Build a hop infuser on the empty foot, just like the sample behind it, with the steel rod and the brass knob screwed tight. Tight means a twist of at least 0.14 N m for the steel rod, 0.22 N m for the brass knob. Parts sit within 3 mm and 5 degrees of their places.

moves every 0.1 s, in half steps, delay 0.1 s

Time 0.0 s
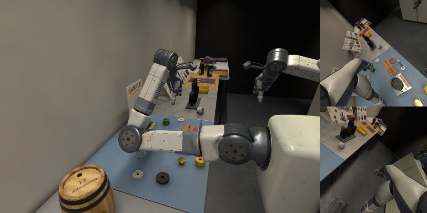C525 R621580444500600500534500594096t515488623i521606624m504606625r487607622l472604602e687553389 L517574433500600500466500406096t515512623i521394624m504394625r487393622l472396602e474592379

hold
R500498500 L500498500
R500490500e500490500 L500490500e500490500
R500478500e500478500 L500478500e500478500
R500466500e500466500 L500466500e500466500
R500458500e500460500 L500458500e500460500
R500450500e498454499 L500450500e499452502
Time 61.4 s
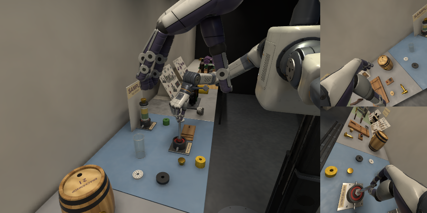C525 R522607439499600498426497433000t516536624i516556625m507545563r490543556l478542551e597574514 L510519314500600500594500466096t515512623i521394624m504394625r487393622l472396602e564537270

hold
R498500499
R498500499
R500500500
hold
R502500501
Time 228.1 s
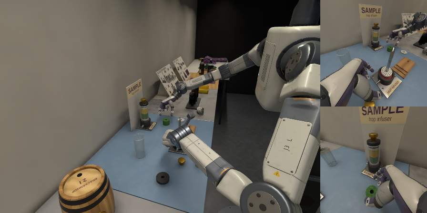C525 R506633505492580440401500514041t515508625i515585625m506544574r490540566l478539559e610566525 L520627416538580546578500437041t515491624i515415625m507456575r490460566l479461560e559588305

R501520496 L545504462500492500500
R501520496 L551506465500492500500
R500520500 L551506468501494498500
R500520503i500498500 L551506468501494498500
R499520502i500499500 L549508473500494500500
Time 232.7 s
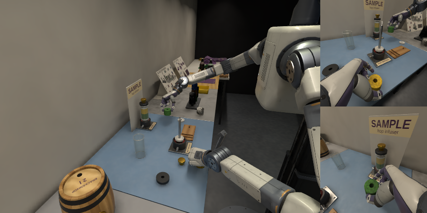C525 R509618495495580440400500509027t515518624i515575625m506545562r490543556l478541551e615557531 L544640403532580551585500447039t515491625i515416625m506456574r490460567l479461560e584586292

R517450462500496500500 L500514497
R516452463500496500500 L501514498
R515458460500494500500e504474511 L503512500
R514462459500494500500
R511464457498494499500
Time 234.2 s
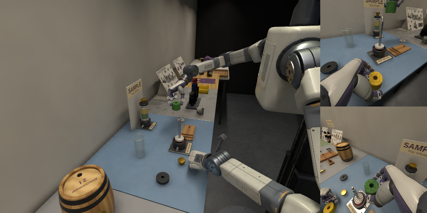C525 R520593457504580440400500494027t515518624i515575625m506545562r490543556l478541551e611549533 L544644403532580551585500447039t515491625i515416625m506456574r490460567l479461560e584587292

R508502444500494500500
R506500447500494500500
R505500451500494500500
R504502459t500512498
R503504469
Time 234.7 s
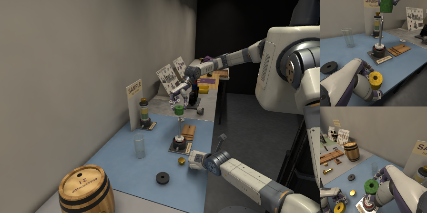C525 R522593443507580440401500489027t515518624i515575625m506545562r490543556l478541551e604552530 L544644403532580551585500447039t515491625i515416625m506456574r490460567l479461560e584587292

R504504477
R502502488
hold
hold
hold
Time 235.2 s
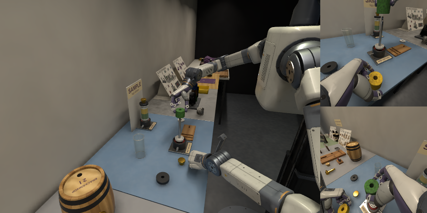C525 R523593439507580440401500489027t515518624i515575625m506545562r490543556l478541551e603554529 L544644403532580551585500447039t515491625i515416625m506456574r490460567l479461560e584587292

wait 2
R499504502
R500506503
R500508503
R500508503
R500508503
R500508500
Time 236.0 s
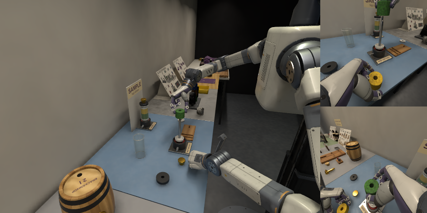C525 R522595440507580440401500489027t515518624i515575625m506545562r490543556l478541551e603554529 L544644403532580551585500447039t515491625i515416625m506456574r490460567l479461560e584587292

R500510500
R500510500
R499510502
R499508502
R500510500
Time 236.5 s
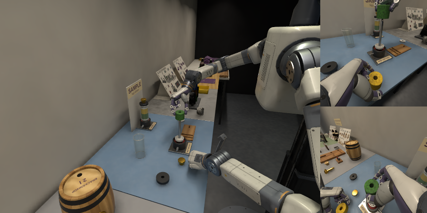C525 R522598440507580440401500489027t515518624i515575625m506545562r490543556l478541551e604555529 L544644403532580551585500447039t515491625i515416625m506456574r490460567l479461560e584587292

R500508500
R500508500
R500506500
R500506500
R498504499
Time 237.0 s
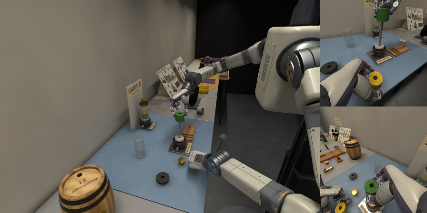C525 R522600440507580440401500489027t515518624i515575625m506545562r490543556l478541551e604556528 L544644403532580551585500447039t515491625i515416625m506456574r490460567l479461560e584587292

R500504500
R500506500
R500508500
R500508500
R500506500
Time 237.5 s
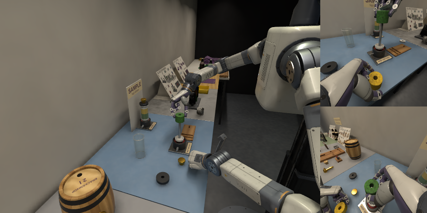C525 R522601440507580440401500489027t515518624i515575625m506545562r490543556l478541551e604557528 L544644403532580551585500447039t515491625i515416625m506456574r490460567l479461560e584587292

R500506500
R498510499
R500512500
R500512500
R500510500
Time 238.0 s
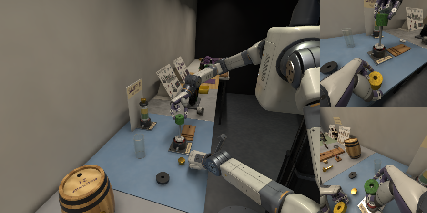C525 R522604440507580440401500489027t515518624i515575625m506545562r490543556l478541551e604558528 L544644403532580551585500447039t515491625i515416625m506456574r490460567l479461560e584587292

R501510498
R503512500
R503514500
R500512500
R499512502
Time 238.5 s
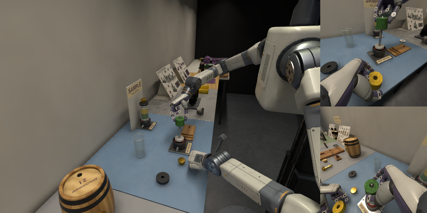C525 R523607439507580440401500489027t515518624i515575625m506545562r490543556l478541551e604559527 L544644403532580551585500447039t515491625i515416625m506456574r490460567l479461560e584587292

R499510502
hold
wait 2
R500502500
R500506500
R500512500
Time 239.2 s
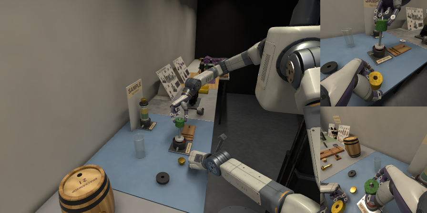C525 R522608440507580440401500489027t515518624i515575625m506545562r490543556l478541551e604560527 L544644403532580551585500447039t515491625i515416625m506456574r490460567l479461560e584587292

R500512500
R500512500
R500512500
R500514500
R502512501
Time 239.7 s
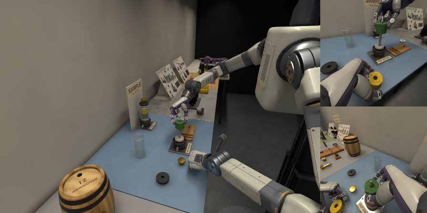C525 R522611440507580440401500489027t515518624i515575625m506545562r490543556l478541551e604561526 L544644403532580551585500447039t515491625i515416625m506456574r490460567l479461560e584587292

R502512501e497498500
R499512502
R499512502
R500512500
R500512500
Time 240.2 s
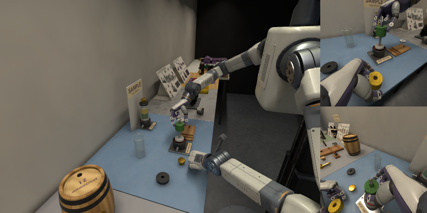C525 R522615440507580440401500489027t515518624i515575625m506545562r490543556l478541551e604562526 L544644403532580551585500447039t515491625i515416625m506456574r490460567l479461560e584587292

R500512500
R500512500
R500512500
R500512500
R500512500
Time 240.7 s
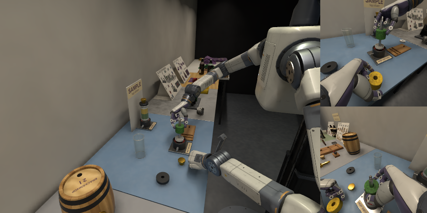C525 R522618440507580440401500489027t515518624i515575625m506545562r490543556l478541551e604563525 L544644403532580551585500447039t515491625i515416625m506456574r490460567l479461560e584587292

R500512500
R501512498
R501512498
R501510498
R500510500
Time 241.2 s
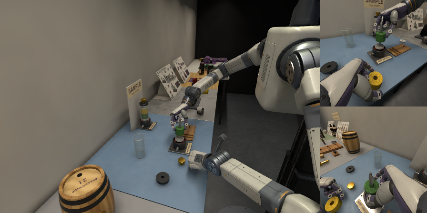C525 R523621440507580440401500489027t515518624i515575625m506545562r490543556l478541551e604564525 L544644403532580551585500447039t515491625i515416625m506456574r490460567l479461560e584587292

R500512500
R500512500
R500512500
R502512501
R500512500
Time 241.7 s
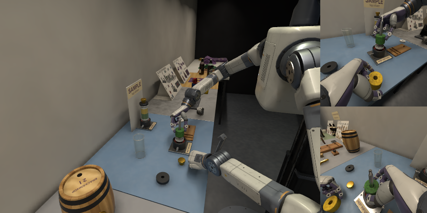C525 R522624439507580440401500489027t515518624i515575625m506545562r490543556l478541551e604566524 L544644403532580551585500447039t515491625i515416625m506456574r490460567l479461560e584587292

R500510500
R500506500
R500504500
R500504500
R499504502
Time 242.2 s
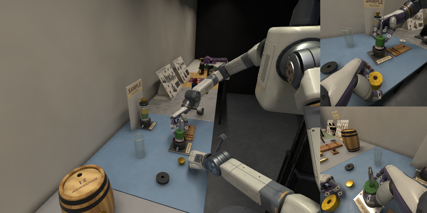C525 R523626439507580440401500489027t515518624i515575625m506545562r490543556l478541551e604566523 L544644403532580551585500447039t515491625i515416625m506456574r490460567l479461560e584587292

R499504502
R499504502
R500504500
R500504500
R498504499
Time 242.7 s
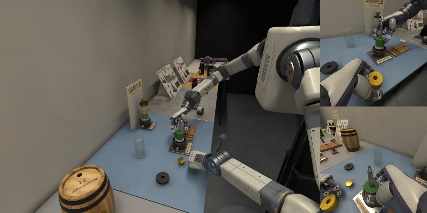C525 R522627440507580440401500489027t515518624i515575625m506545562r490543556l478541551e604567523 L544644403532580551585500447039t515491625i515416625m506456574r490460567l479461560e584587292

R498504499
R500504500
hold
R500504503
hold
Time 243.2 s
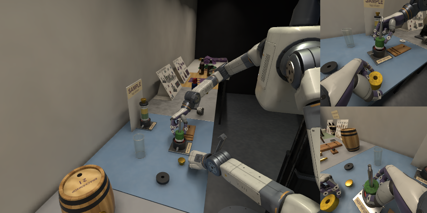C525 R522628440507580440401500489027t515518624i515575625m506545562r490543556l478541551e604567523 L544644403532580551585500447039t515491625i515416625m506456574r490460567l479461560e584587292

R500500500
hold
hold
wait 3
Rt500509499i501490499 L497500503t500499500i500501500r500500499
Rt500504500i500496500 L496500505t500495500i500505500m500500499r500500498l500500499
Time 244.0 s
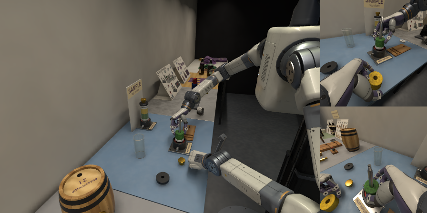C525 R522627440507580440401500489027t515518624i515575625m506545562r490543556l478541551e604567523 L544644403532580551585500447039t515490625i515416625m506456574r490460567l479461560e584587292

Rt500499500i500501500 Lt500496500m500501500r500500499
Rt500497500i500503500 Lt500499500i500501500
Rt500495500i500505500 Lt500495500i500505500m500500499
Rt500491500i500510500m500499505r500499502l501498502 Lt500497500m500499500r500500501
R500500500t500494500i500508500m500499506r500498506l501498505 Lt500496500i500505500
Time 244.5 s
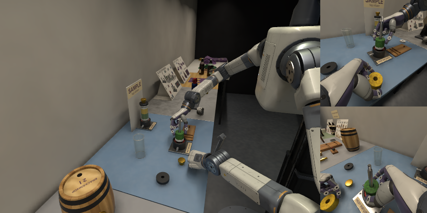C525 R522628440507580440401500489036t515512624i515581626m506545563r490543556l478541551e604567523 L544644403532580551585500447030t515484625i515423625m506456574r490460566l479461559e584587293

Rm500500506r500498504l501498505 Lt500496500i500504500m500500501
Ri500501500m500500506r500497504l500499503 Lt500500499i500501500
Rm500500505r500498504l500500502 Lt500497499i500504499m500500499r500500499
Rm500499504l500500502 Lt501492499i501509499m500500497r500500497l500499498
Lt501488499i501511498l501500497
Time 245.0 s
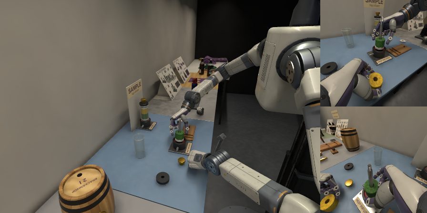C525 R522628440507580440401500489041t515508624i515586625m506544573r490539564l479539557e604567523 L544644403532580551585500447028t515484624i515426625m506456573r490460565l479461559e584587293

Rm500500501r500500502l500500502 Lm500500497r500500497l501499497
Rm500500501 Lt501488498i501512498m500500497r500500497l501499498
Rr500501501 Lm500500497r500500497l500500498
Rr500501501l500500501 Lm500500497r500500497l500500498
Lm500500497r500500497l500500498
hold
Lm500500497r500499497l500499498
hold
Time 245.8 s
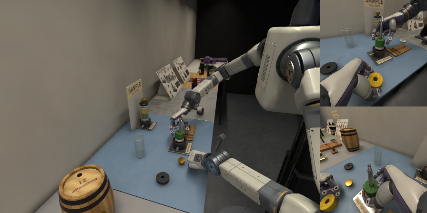C525 R522628440507580440401500489041t515508624i515586625m506543574r490540566l478539560e604567523 L544644403532580551585500447026t515483624i515426625m506456565r490459558l479459552e584587293

Lt500488498m500500497l500499498
R498498506 L500494500
R495498515 L500486503m500499498r500499499l500499499
R496496526 L500478503
R498494533 L497470503
R496492541 L496462502r499498499
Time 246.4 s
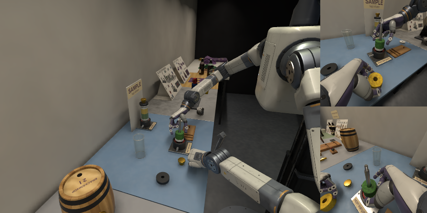C525 R522627443507580440401500489041t515508624i515586625m506543574r490540566l478539560e605564525 L544640404532580551585500447027t515482624i515426625m506455562r490458556l478458551e584587292

R494490550 L496454505
R497492556502500501500 L499450504
R502496557504502501500 L500444506500502500500
R507500556507504501500 L499440507500504500500
R508500559507506501500 L497436510500506500500
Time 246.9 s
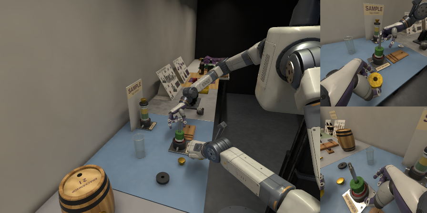C525 R521625456506581442400500490041t515508624i515586625m506543574r490540566l478539560e609558529 L543628405532580551584500446027t515482624i515426625m506455562r490457555l478458551e581585291

R510500559507506501500e525476516 L492436512500506500500
R513502561508506499500 L490436515
R513500561508506499500 L487438518500504500500
R512500560508504499500 L486442522500506500500
R512498560507504501500 L482444524
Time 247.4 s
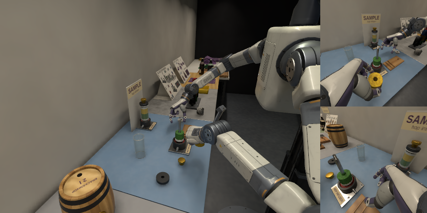C525 R524626472503585447400500495041t515508624i515586625m506543574r490540566l478539560e616553533 L541612408534580549582501443027t515482624i515426625m506455562r490457555l478458551e573585294

R513498559509506502500 L479446524498504499500
R516502558510506501500 L481450526500504500500
R516504561508506499500 L481456526500506500500
R516506561508506499500 L482466527
R515508560508504499500 L481472528500506500500
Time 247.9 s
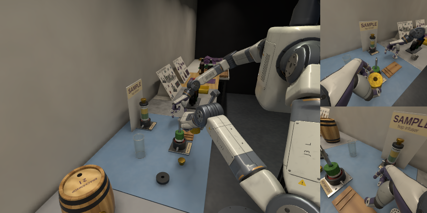C525 R527626488500589454400500500041t515508624i515586625m506543574r490540566l478539560e623549536 L536599415536580548579500439027t515482624i515426625m506455562r490457555l478458551e561587302

R513512561510504501500 L480476533500506500500
R513516561510506501500 L475478539500506500500
R515522560511506499500 L471478546500506500500
R516526555510506498500 L467482551500506500500
R515528550508506499500e506494502 L466486552500506500500
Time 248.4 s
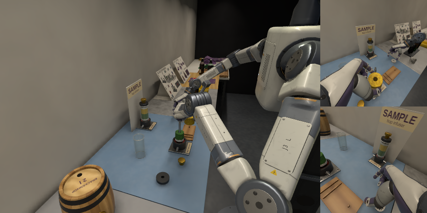C525 R531630504498593462400500505041t515508624i515586625m506543574r490540566l478539560e627548536 L530593424539580546576500435027t515482624i515426625m506455562r490457555l478458551e550589315

R513530543510504501500 L466490550500506500500
R510530535508504499500 L471496546500506500500
R507532522506502500500 L479502537
R505530515 L487506528502502501500
R505528510503500500500 L489506522502502501500
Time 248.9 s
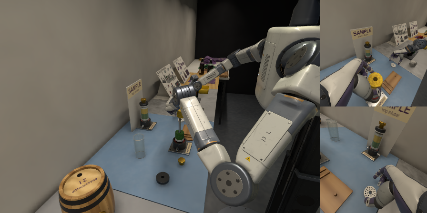C525 R533638513497595468400500508041t515508624i515586625m506543574r490540566l478539560e628549536 L523592436541580544573500432027t515482624i515426625m506455562r490457555l478458551e544589327

R506520505 L493504515500502500500
hold
R500502500
hold
hold
hold
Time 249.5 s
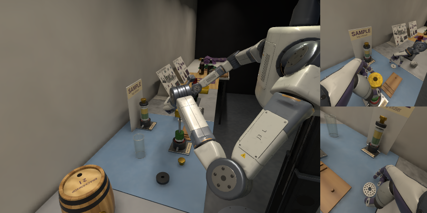C525 R534641514497595469400500508041t515508624i515586625m506543574r490540566l478539560e627550536 L522593438541580543572500431027t515482624i515426625m506455562r490457555l478458551e543589328

L500502500
L502504501
L503506500
L503508500
L501510498
L501510498
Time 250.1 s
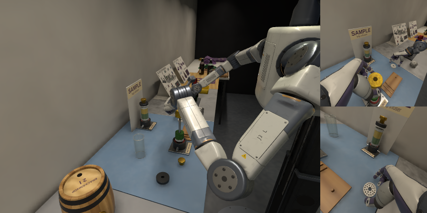C525 R534641514497595469400500508041t515508624i515586625m506543574r490540566l478539560e627550536 L522594438541580543572500431027t515482624i515426625m506455562r490457555l478458551e544590328

L500510500
L500510500
L500510500
L500510500
L500508500
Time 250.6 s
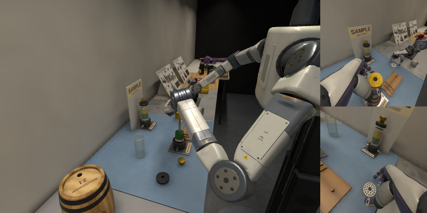C525 R534641514497595469400500508041t515508624i515586625m506543574r490540566l478539560e627550536 L522597438541580543572500431027t515482624i515426625m506455562r490457555l478458551e545591327

L500508500
L500508500
L500508500
L500508500
L500508500
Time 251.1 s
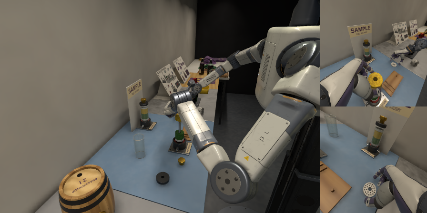C525 R534641514497595469400500508041t515508624i515586625m506543574r490540566l478539560e627550536 L522599438541580543572500431027t515482624i515426625m506455562r490457555l478458551e546591327

L500508500
L500508500
L500508500
L500506500
L500506500
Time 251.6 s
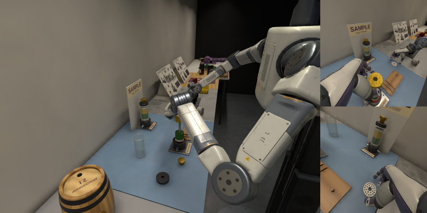C525 R534641514497595469400500508041t515508624i515586625m506543574r490540566l478539560e627550536 L522601438541580543572500431027t515482624i515426625m506455562r490457555l478458551e546592327

L500506500
L500508500
L500508500
L501510498
L500510497
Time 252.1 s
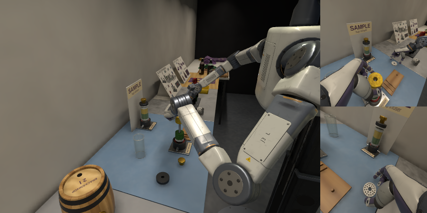C525 R534641514497595469400500508041t515508624i515586625m506543574r490540566l478539560e627550536 L522603438541580543572500431027t515482624i515426625m506455562r490457555l478458551e547592327

L500512497
L500512500
L500512500
L500510503
L500510503
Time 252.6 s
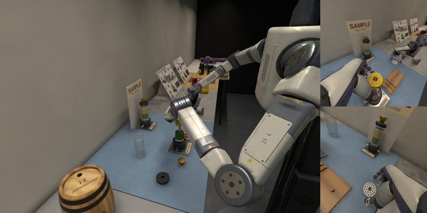C525 R534641514497595469400500508041t515508624i515586625m506543574r490540566l478539560e627550536 L522606438541580543572500431027t515482624i515426625m506455562r490457555l478458551e548593326

L502510501
L500512500
L498512499
L498512499
L500512500
